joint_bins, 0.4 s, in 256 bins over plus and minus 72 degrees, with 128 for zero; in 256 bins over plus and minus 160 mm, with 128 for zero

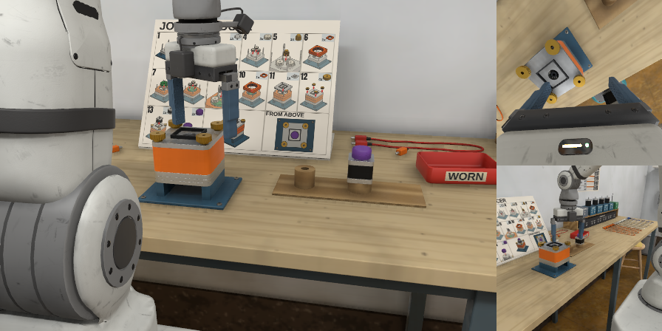R joints -2 6 121 0 53 -148, 460 10 136, 0 0 -100, -51 -86 0, 110. Torso joints 405. Base. Camera -222 -220 334, 91 21 -35, 22 -97 -1

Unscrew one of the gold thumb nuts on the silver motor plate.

128 128 128 128 128 145 254 128 128 128 128
